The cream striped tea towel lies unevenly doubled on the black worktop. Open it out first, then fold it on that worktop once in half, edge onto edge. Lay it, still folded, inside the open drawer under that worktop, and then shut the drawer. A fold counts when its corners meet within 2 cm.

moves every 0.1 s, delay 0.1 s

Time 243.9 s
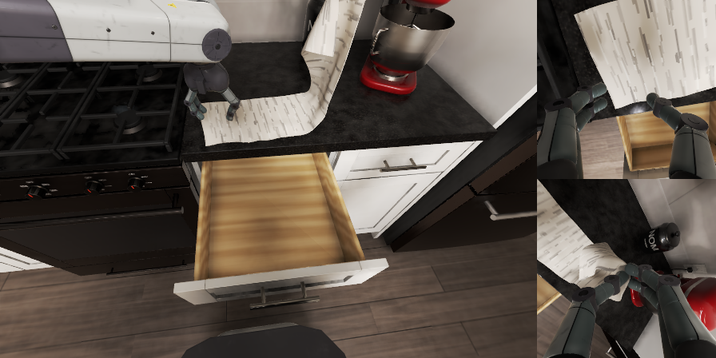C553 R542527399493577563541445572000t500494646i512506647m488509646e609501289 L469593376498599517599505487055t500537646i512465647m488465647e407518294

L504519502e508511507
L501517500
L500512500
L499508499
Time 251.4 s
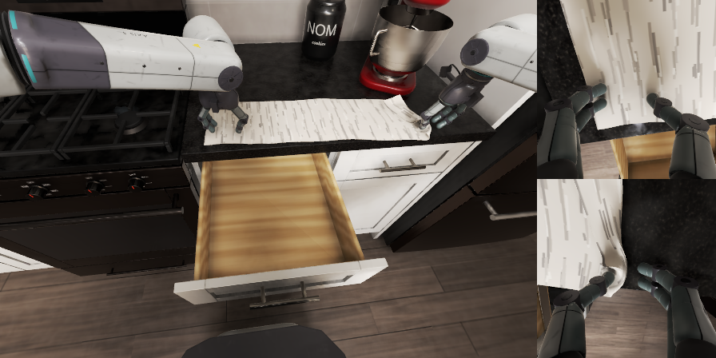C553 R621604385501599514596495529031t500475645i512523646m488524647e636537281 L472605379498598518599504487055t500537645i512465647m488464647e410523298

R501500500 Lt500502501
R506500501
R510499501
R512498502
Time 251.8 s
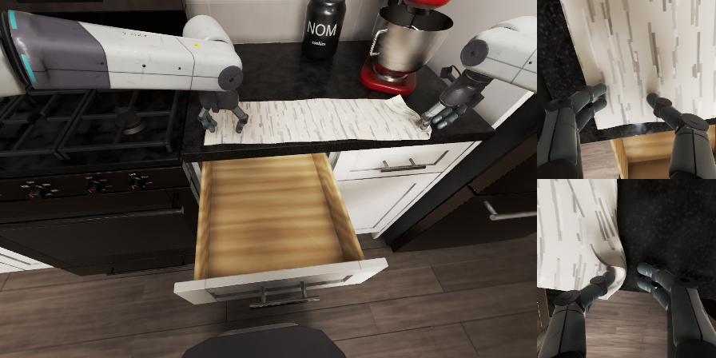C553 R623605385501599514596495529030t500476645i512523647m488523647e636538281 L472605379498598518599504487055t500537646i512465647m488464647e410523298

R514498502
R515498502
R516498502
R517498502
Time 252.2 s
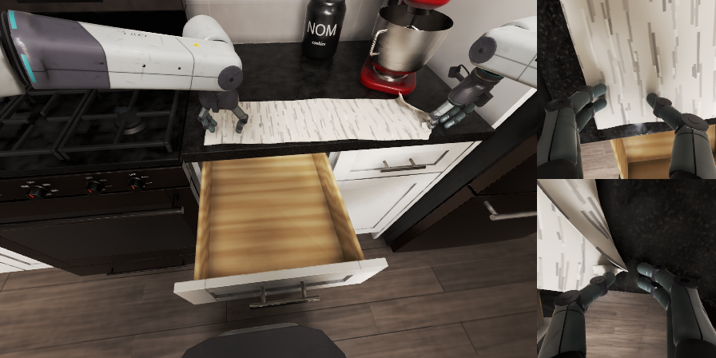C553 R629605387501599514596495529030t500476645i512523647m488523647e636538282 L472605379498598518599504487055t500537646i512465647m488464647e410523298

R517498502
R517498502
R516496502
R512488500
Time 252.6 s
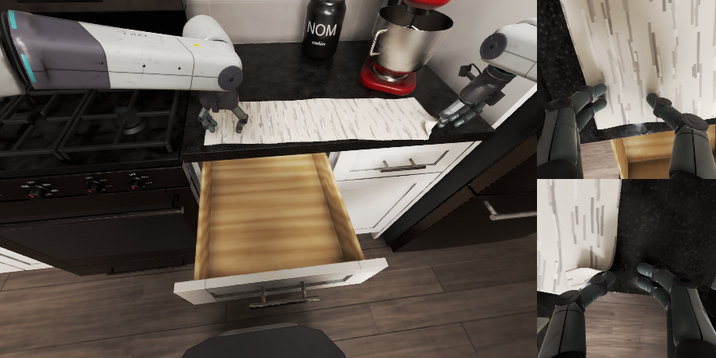C553 R637605388501599514596495529030t500476645i512523647m488523647e635539283 L472605379499598518599504487055t500537646i512465647m488464647e410523297

R508480497e498494502
R505475496e498491501 Lt500502500
R503476496
R501485497
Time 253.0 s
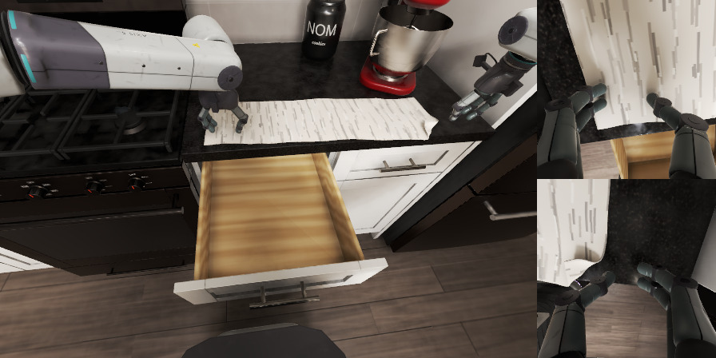C553 R641597388501599514596495529030t500476645i512523647m488523647e635537282 L472605379499598518599504487055t500537646i512465647m488464647e410523298

hold
hold
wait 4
R498498499
Lt500502501
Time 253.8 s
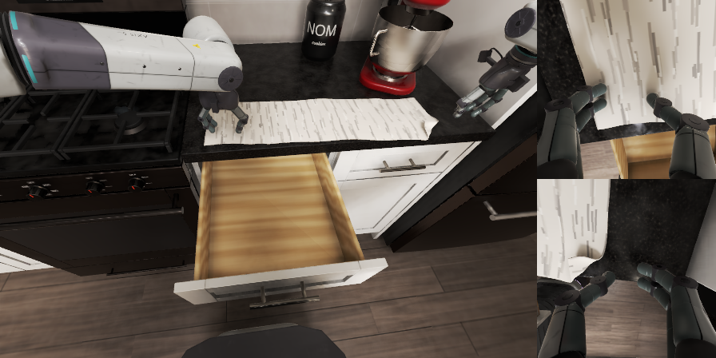C553 R641595387501599514596495529030t500476645i512523647m488523647e635536282 L472605379498598518599504487055t500537645i512465647m488464647e410523298

hold
R499498498
hold
R497498495503497499500t500494500i500506500m500506500
R492497490507492496500t500489500i500511500m500512500
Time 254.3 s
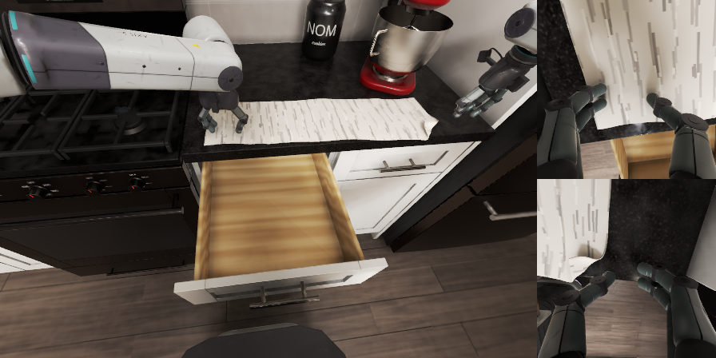C553 R641595387501599514595495529030t500476645i512523647m488523647e635536282 L472605379499598518599504487055t500537646i512465647m488464647e410523298

R489497485510488494500t500484500i500516500m500516500
R487497484511486494500i500513500m500513500
R487498484511486494500
R487497484511486494500t500497500
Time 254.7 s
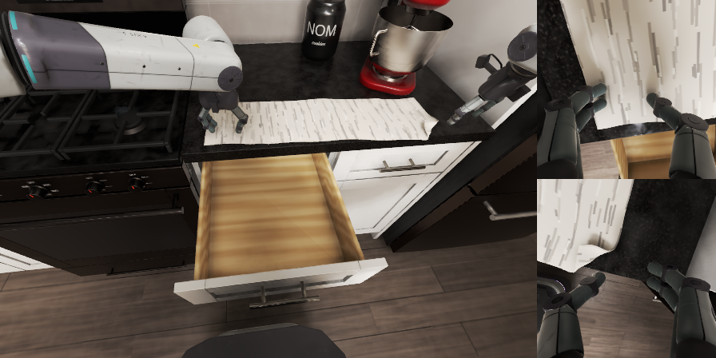C553 R636595382505596529588482544061t500460645i512538647m488538647e642541270 L472605379498598518599504487055t500537646i512465647m488464647e410523298

R487497484510486494500
R487498485511486494500 Lt500502500
R487498485511486493500
R488498484510486494500
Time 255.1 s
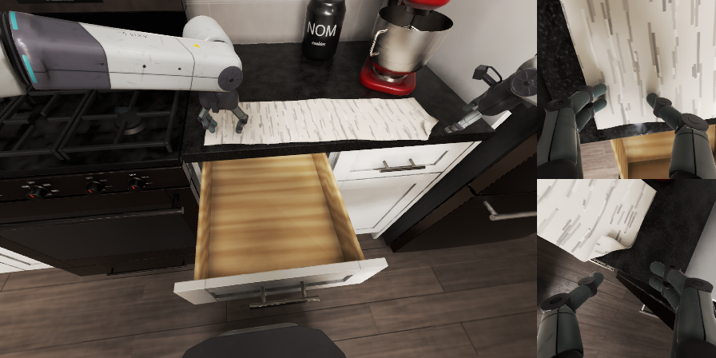C553 R631594376506589545574465557064t500459645i512540647m488540647e647549257 L472605379499598518599504487055t500537646i512465647m488464647e410523298

R488498484510486494500
R488498485511486494500e502520473
R487500486511486493500
R487504489511487492500
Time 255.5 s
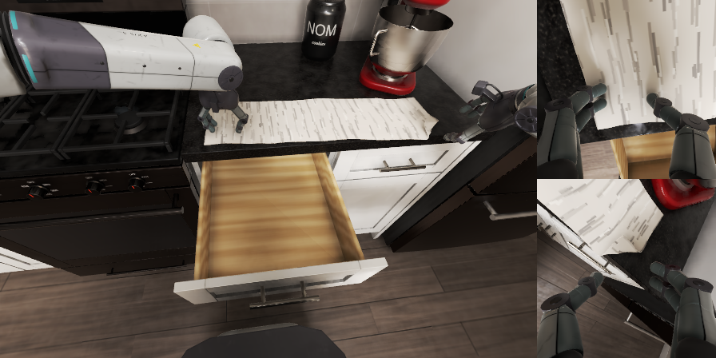C553 R626593370504580560557449564064t500459645i512540647m488540647e649556244 L472605379498598518599504487055t500537645i512465647m488464647e410523298

R487508492510488491500
R486512494510488490500
R485514495511489489500
R485515495511490489500e500498487
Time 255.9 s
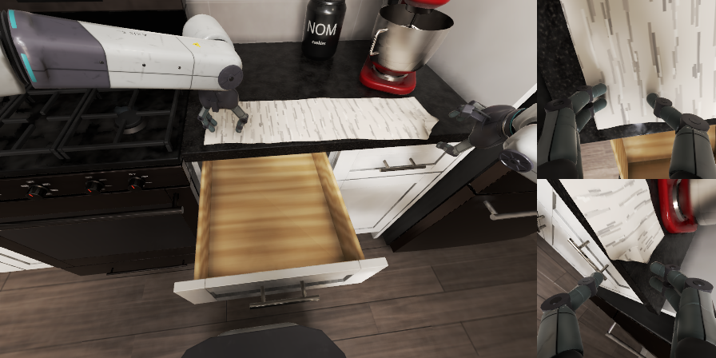C553 R621597368502569572537432564065t500459645i512540647m488540647e649562235 L472605379498598518599504487055t500537645i512465647m488464647e410523298

R486514496511490489500e501491492
R486514496511489489500e501490495
R485515496511489489500e500493497 Lt500502501
R486513497511489489500e500496500 Lm500501500
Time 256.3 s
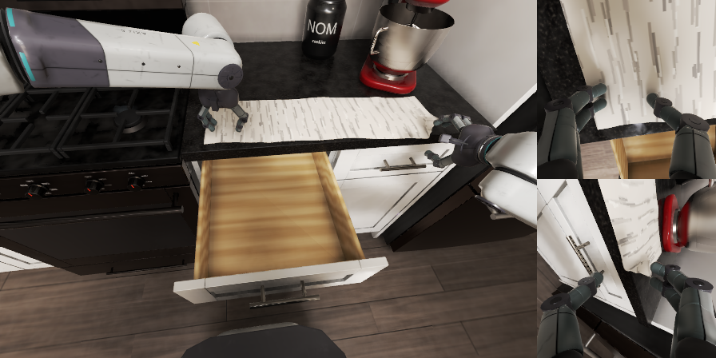C553 R614604366501557582515418556065t500459645i512540647m488540647e649559230 L472605379498598518599504487055t500537645i512465647m488464647e410523298

R486512502509491490500e501495509
R487510513505494494500e502493524 Lm500501500
R487508523503497497500e502491535 Lm500499500
R489505527e500491539 Lm500499500
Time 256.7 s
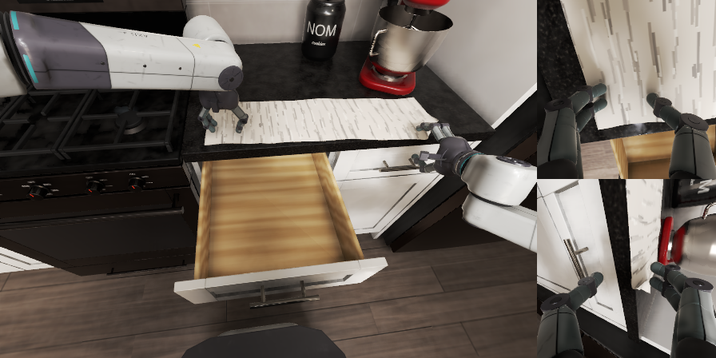C553 R609610371498548588499412548065t500459645i512540647m488540647e649558234 L472605379498598518599504487055t500537646i512465647m488465647e411523298

R493506523
R499507514
R506508505
R512504499
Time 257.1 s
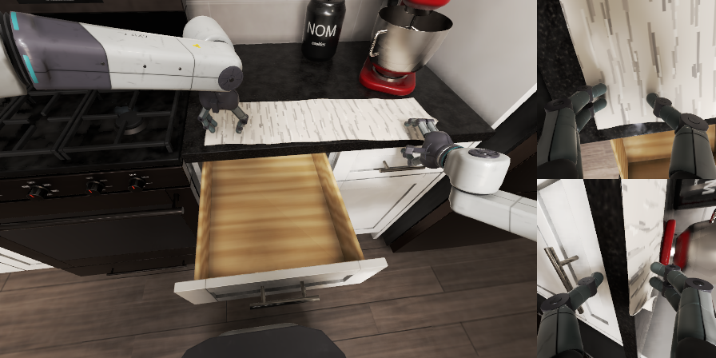C553 R607614379498547588498412547065t500459645i512540647m488540647e649555246 L472605379499598518599504487055t500537646i512465647m488464647e411523298

R516501496
R517499496
R517499496 Lt500502500
R517499496e502497494
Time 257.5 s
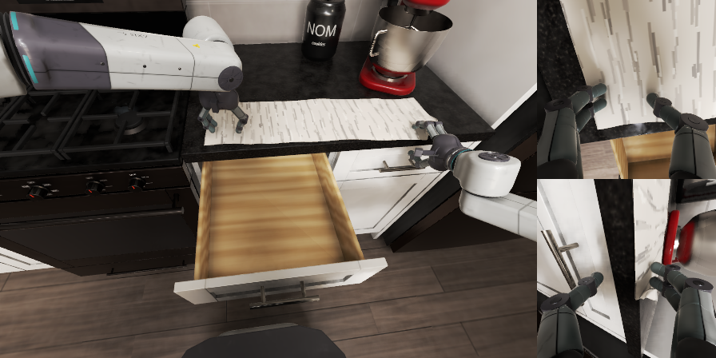C553 R614615378498547588499412547065t500459645i512540647m488540647e649556244 L472605379499598518599504487055t500537646i512465647m488464647e410523298

R516498495
R515499494
R513497495
R512498494
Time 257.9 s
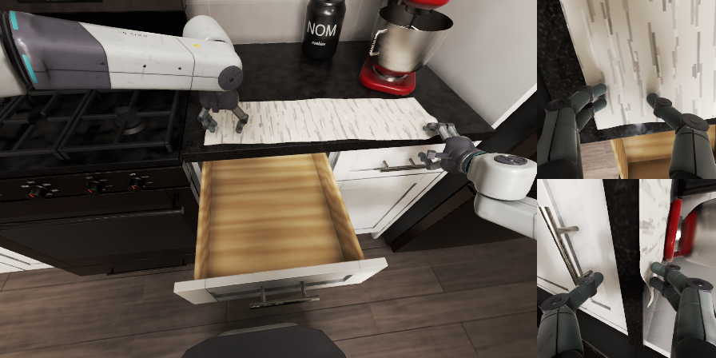C553 R621615376498547588499412547065t500459645i512540647m488540647e650555239 L472605379498598518599504487055t500537645i512465647m488464647e410523298

R512498493
R511498494
R509498495
Lm500501500
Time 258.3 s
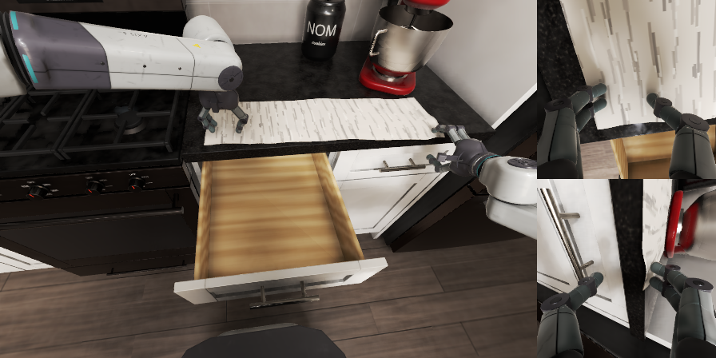C553 R626615374498547588499412547065t500459645i512540647m488540647e650555236 L472605379498598518599504487055t500537645i512465647m488464647e410523298

hold
hold
hold
R498493501 L497480497t500504501i500497500m500497500
R496489503 L494461495500501501500t500507500i500494500m500494500
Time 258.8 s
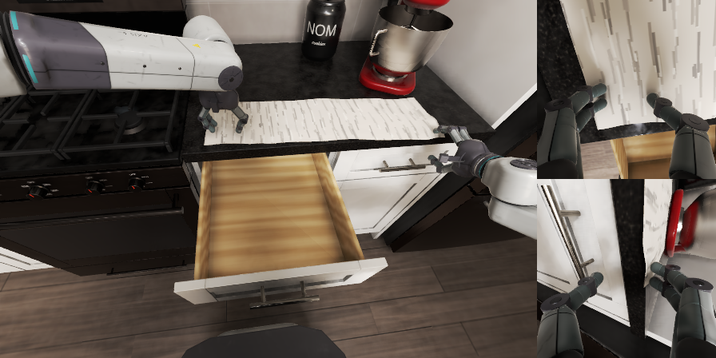C553 R627615374498547588499412547065t500459645i512540647m488540647e650555235 L472605379498598518599504487056t500537645i512465647m488465647e410523298

R494490505 L487462491503507503500t500504500i500495500
R493494507 L479479485506512505500m500497500e480483484
R495496505500500500500 L474489482508514506500t500499500
L472493482508515506500
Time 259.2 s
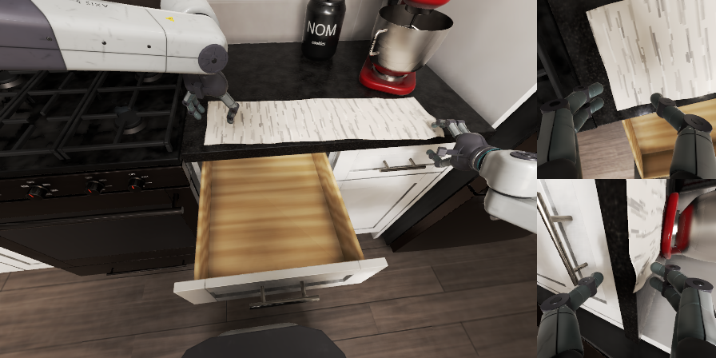C553 R625612376498547588499412547065t500459645i512540647m488540647e650553237 L466592374496597525596510476066t500542646i512460647m488460647e404516292

L472494481508516506500
L472494480508516507500
L472494480507515507500
L471493481507515506500e470498473
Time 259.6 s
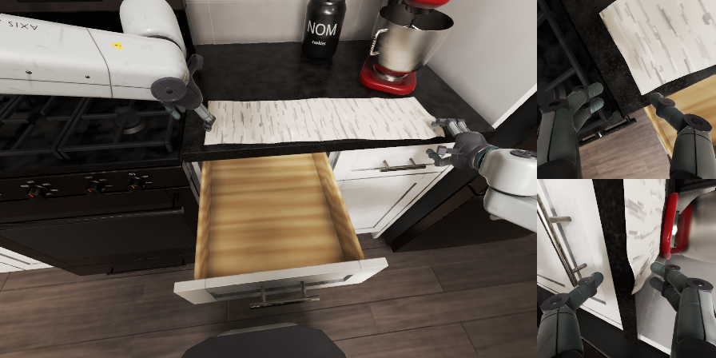C553 R625612376498547588499412547065t500459645i512540647m488540647e650553237 L454590367494593537587524456065t500542646i512460647m488460647e390513282

L471494481508515506500e470500471
L472494481508515506500e466512471
L472495480507515506500e464523471
L471495481507515506500e465528469
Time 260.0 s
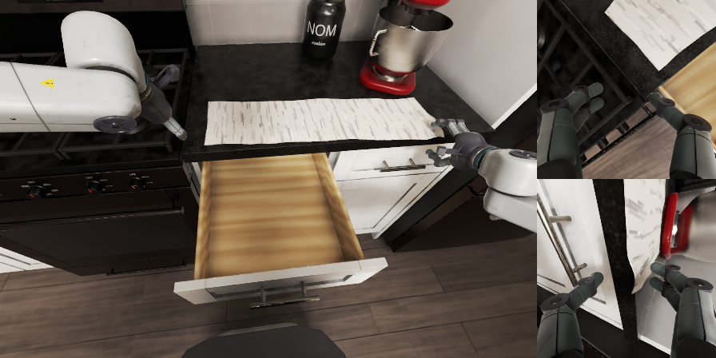C553 R625612377498547588499412547065t500459645i512540647m488540647e650554238 L442587360495587549572537441065t500542646i512460647m488460647e376515270

L471494482508515506500e468529466
L471494481508515506500e471528462
L473493481508515506500e474533461
L473494481508515507500
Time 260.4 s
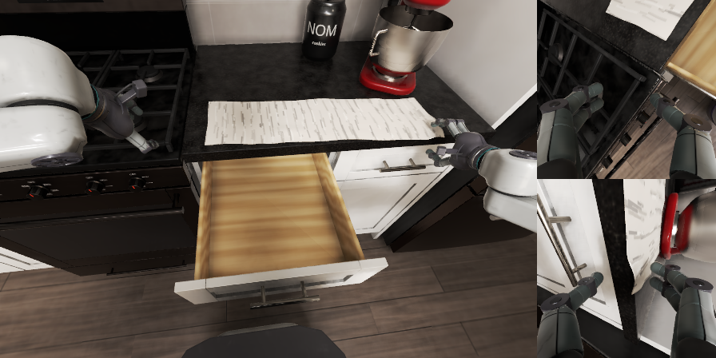C553 R625612377498547588499412547065t500459645i512540647m488540647e650554238 L430585352500580559553550432065t500542646i512460647m488460647e361527254

L471495481508515507500
L472494482508515506500
L474495483507513505500
L479495486506511504500
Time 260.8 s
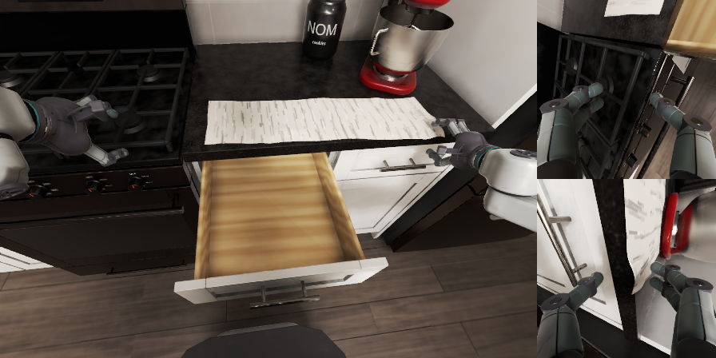C553 R625612377498547588499412547065t500459645i512540647m488540647e650554238 L419583345507573568532563429065t500542646i512460647m488460647e353541234

L488497492503506503500
L496498497501502501500
L500499500
hold
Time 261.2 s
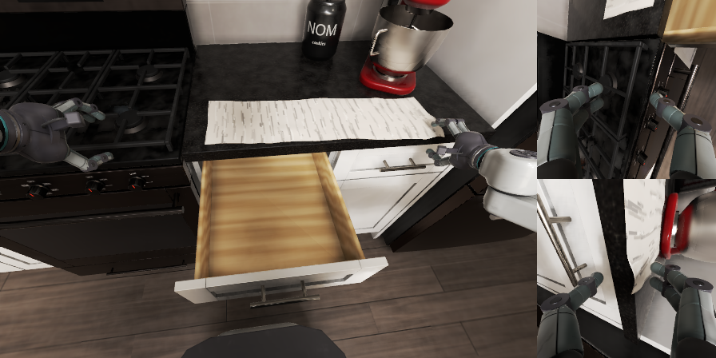C553 R625612377498547588499412547065t500459645i512540647m488540647e650554238 L415582342510570570524567430065t500542646i512460647m488460647e352548223

hold
hold
R500498499 L498498498
R501498499
L498499498
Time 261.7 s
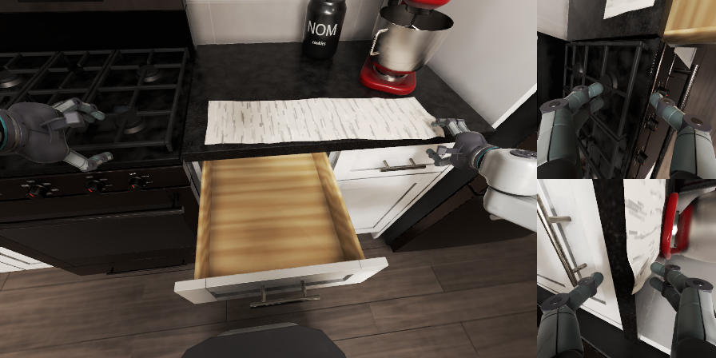C553 R625612377498547588499412547065t500459645i512540647m488540647e650554238 L414582342510571570525567430065t500542646i512460647m488460647e351548223

R500498499
L499499499
hold
R499500499
R499505499
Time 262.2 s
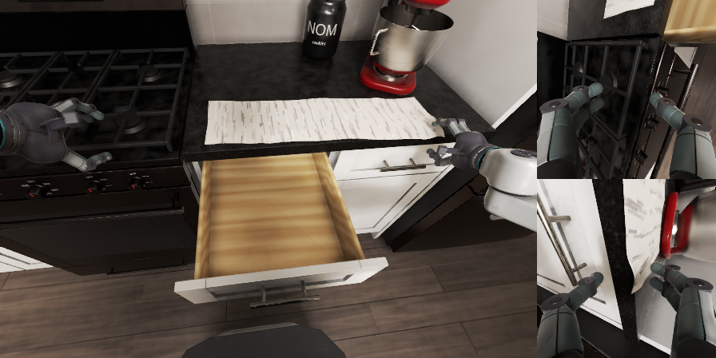C553 R625612377498547588499412547065t500459645i512540647m488540647e650554238 L414582342510571570525567430065t500542646i512460647m488460647e351548223

R500508499
R500509499
R500507499
R499503499
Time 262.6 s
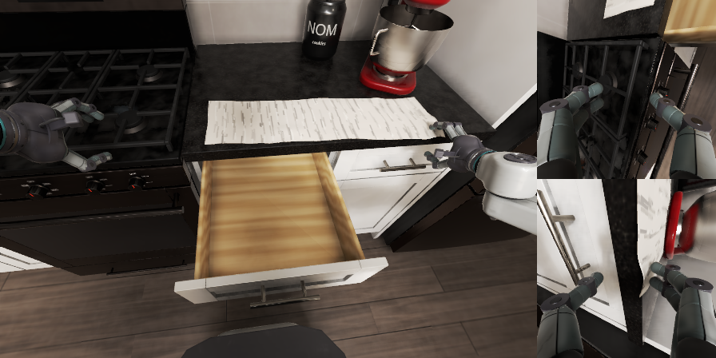C553 R625615377498547588499412547065t500459645i512540647m488540647e650554239 L414582342510571570525567430065t500542646i512460647m488460647e351548223

R500500497
R501500494i500498500m500498500
R503499491
R503499490m500497500
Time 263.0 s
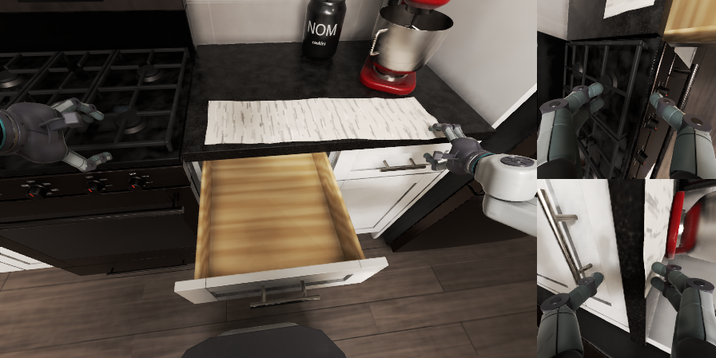C553 R625616376498547588499412547066t500459645i512542647m488542647e650555238 L414582342510571570525567430065t500542646i512460647m488460647e352548223

R502499492i500497500
hold
R501497498i500497500m500496500
R500492499i500496500
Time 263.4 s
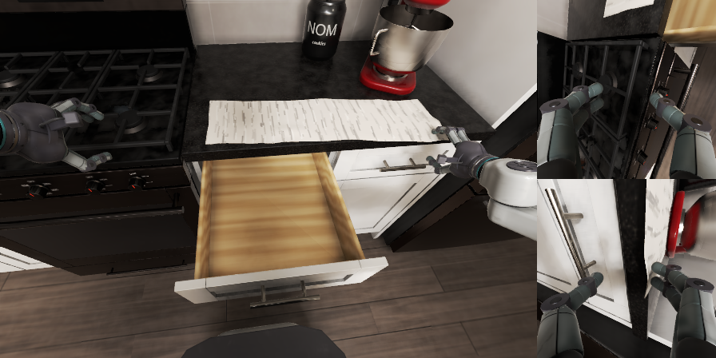C553 R626616373498547588499412547066t500459645i512542647m488542647e650555236 L414582342510571570525567430065t500542646i512460647m488460647e352548223

R500490499
R499493499i500499500m500499500
Ri500501500m500501500
Ri500502500
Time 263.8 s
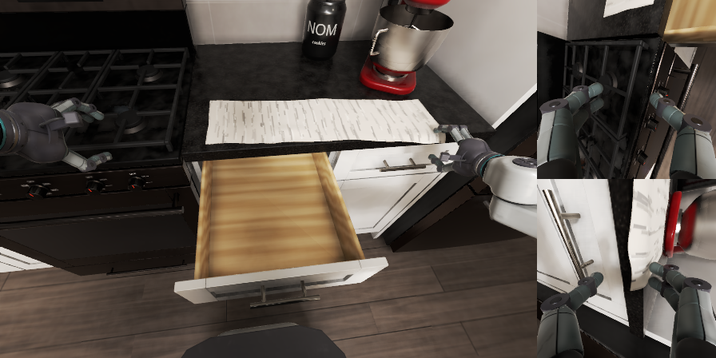C553 R626614373498547588499412547063t500459645i512539647m488539647e650554235 L414582342510571570525567430065t500542646i512460647m488460647e351548223

hold
Rm500501500
hold
R500498500
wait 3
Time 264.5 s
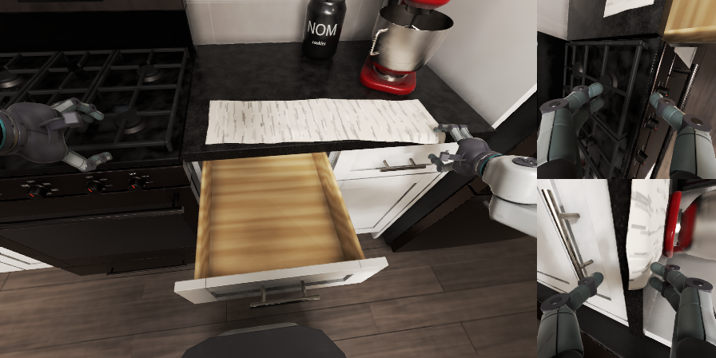C553 R627614373498547588499412547064t500459645i512540647m488540647e650554235 L414582342510571570525567430065t500542646i512460647m488460647e351548223

R499496501t500505500i500495500m500495500
R499495503
R499495503t500505500i500495500m500495500
R499496503t500505500i500495500m500495500
R499496503t500505500i500495500m500495500
